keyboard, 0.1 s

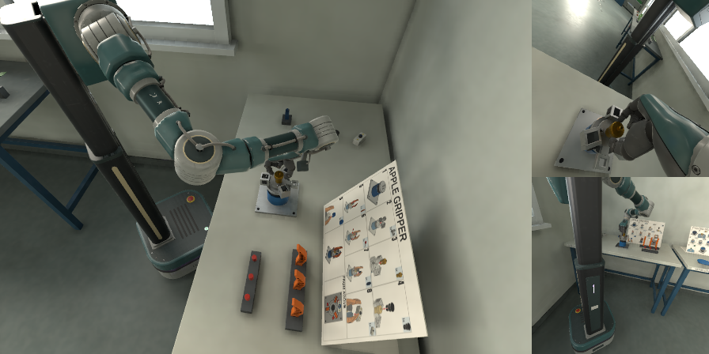R 36 719 566, 0 100 0, -94 0 35, 20, tips 15 22 124, 15 71 125, 7 43 74, -10 40 66, -22 39 60. Base. Camera 1653, -1 79 61, 100 1 0

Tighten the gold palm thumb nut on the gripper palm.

> r1 e2 x6
